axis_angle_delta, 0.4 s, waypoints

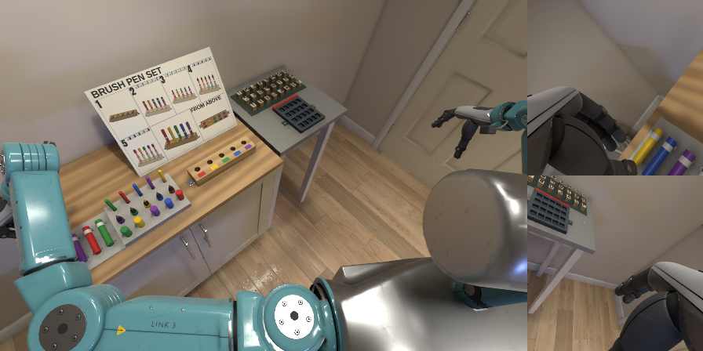R 484 -296 243, 0 0 -100, 100 0 0, 96, tips 15 -12 123, 21 106 124, 4 106 125. L 327 761 182, 0 -1 -100, 36 -93 1, 22, tips 15 -28 124, 21 -66 125, 4 -65 125. Base. Camera 53 309 742, 56 -11 -82, -10 -99 6

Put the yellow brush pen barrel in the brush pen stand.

right position: 0.1 0.0 -0.6
left position: -2.6 7.1 -2.4; rotation: 0.04 -0.02 1.00 13.3; gripper: 2.2; thumb: 0.0 0.0 0.0; index: 0.0 0.0 0.0; middle: 0.0 0.0 0.0
base: 0.0 0.0 0.0
